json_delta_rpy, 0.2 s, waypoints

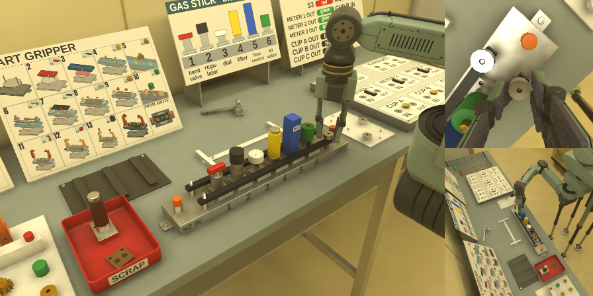R 564 -167 76, 0 0 -100, -78 -63 0, 28. Base. Camera 96 460 526, 69 -47 -55, -58 -81 -4

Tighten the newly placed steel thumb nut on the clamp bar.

{"arm": {"position": {"x": -0.2, "y": 0.0, "z": 0.0}, "rotation": {"roll": 0.0, "pitch": 0.0, "yaw": 29.5}}, "base": {"forward": -0.1, "left": -0.1, "turn_left": 0.0}}
